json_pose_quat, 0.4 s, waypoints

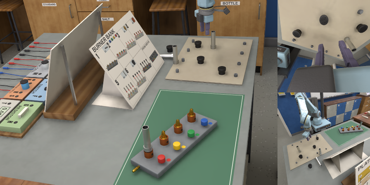R 521 -303 161, 0 0 -100, 61 -79 0, 37. Base. Camera 262 1320 860, 31 -80 -52, -95 -30 -11
{"arm": {"position": [0.521, -0.303, 0.161], "rotation": [0.001, -0.947, -0.322, 0.000], "gripper": 0.037}, "base": [0.000, 0.000, 0.000]}

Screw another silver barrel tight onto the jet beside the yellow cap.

{"arm": {"position": [0.505, -0.435, 0.147], "rotation": [0.000, -0.925, -0.380, 0.002]}}
